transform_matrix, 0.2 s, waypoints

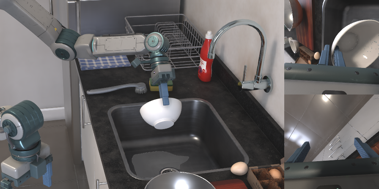R 725 -239 1085, 0 0 -100, 0 100 0, 110. L 739 396 1034, 46 -47 -76, -53 54 -65, 11. Camera 1368 -842 1847, -44 75 -49, 85 52 4
right matrix: -1.000 0.000 -0.002 0.725 0.000 1.000 -0.003 -0.239 0.002 -0.003 -1.000 1.085; gripper: 0.110
left matrix: -0.713 -0.531 0.458 0.739 -0.702 0.540 -0.465 0.396 -0.001 -0.653 -0.757 1.034; gripper: 0.011

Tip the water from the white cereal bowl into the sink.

right matrix: -1.000 0.000 -0.001 0.724 0.000 1.000 -0.002 -0.239 0.001 -0.002 -1.000 1.085
left matrix: -0.707 -0.624 0.333 0.741 -0.707 0.625 -0.331 0.395 -0.002 -0.470 -0.883 1.022; gripper: 0.000
